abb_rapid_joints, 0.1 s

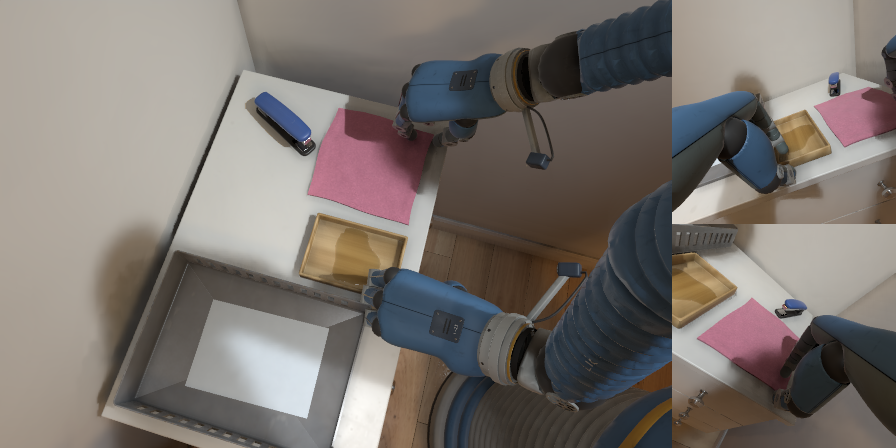R joints 117 -18 11 83 -55 9 30, 767 53 29, 11 -9 -99, 71 71 1, 13, tips 26 47 198, 28 103 200, 11 70 120, -18 65 107. L joints 120 -10 14 135 46 67 26, 541 258 39, 33 -1 -95, -66 -72 -22, 12, tips 27 -47 198, 29 -101 200, 11 -70 120, -18 -65 107. Torso joints 305. Camera 469 417 817, 27 -15 -95, -49 -87 0
T_ROB_R: MoveAbsJ [116.8,-18.0,11.0,82.5,-54.9,8.6,29.6], vmax, fine, tool0;
T_ROB_R: g_MoveTo 13.4;
T_ROB_R: Set_thumb [26.1,47.0,197.6];
T_ROB_R: Set_index [28.3,102.5,199.7];
T_ROB_R: Set_middle [10.6,70.0,119.7];
T_ROB_R: Set_ring [-18.3,64.6,106.6];
T_ROB_L: MoveAbsJ [120.4,-10.1,13.9,135.3,45.8,67.3,25.6], vmax, fine, tool0;
T_ROB_L: g_MoveTo 12.2;
T_ROB_L: Set_thumb [26.6,-47.5,197.7];
T_ROB_L: Set_index [28.9,-101.1,199.6];
T_ROB_L: Set_middle [10.8,-70.1,119.8];
T_ROB_L: Set_ring [-18.2,-64.7,106.8];
Set_torso [304.8];

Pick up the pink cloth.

T_ROB_R: MoveAbsJ [116.6,-18.9,9.9,82.5,-53.9,9.6,29.5], vmax, fine, tool0;
T_ROB_R: g_MoveTo 13.5;
T_ROB_R: Set_thumb [26.0,47.2,197.6];
T_ROB_R: Set_index [28.1,102.6,200.1];
T_ROB_R: Set_middle [10.5,70.2,119.9];
T_ROB_R: Set_ring [-18.0,64.6,106.8];
T_ROB_L: MoveAbsJ [119.5,-10.3,13.7,134.8,45.6,67.5,25.8], vmax, fine, tool0;
T_ROB_L: g_MoveTo 11.9;
T_ROB_L: Set_thumb [26.7,-47.7,197.4];
T_ROB_L: Set_index [28.8,-100.9,199.8];
T_ROB_L: Set_middle [10.3,-70.0,119.7];
T_ROB_L: Set_ring [-18.2,-64.6,106.3];
